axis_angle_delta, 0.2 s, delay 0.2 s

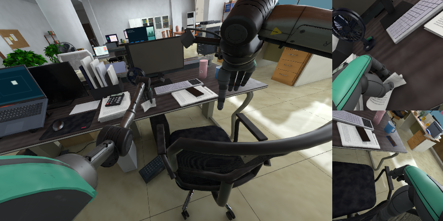R 529 70 1023, 0 0 -100, 100 0 0, 96, tips 15 -12 123, 21 106 124, 4 106 125, -13 107 122, -28 104 102. L 685 525 806, 3 1 -100, -72 -70 -3, 0, tips 15 -40 124, 21 -54 126, 4 -54 125, -12 -49 122, -28 -51 109. Camera 180 48 1221, 65 47 -60, 50 -86 -12

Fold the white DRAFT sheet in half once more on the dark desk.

right position: 0.0 0.0 0.0
left position: 0.0 0.0 -1.4; rotation: -0.42 0.85 -0.31 0.8; thumb: 0.0 -0.1 0.1; index: 0.0 0.1 0.0; middle: 0.0 -0.1 -0.1; ring: 0.0 0.0 0.0; little: 0.0 0.0 0.0
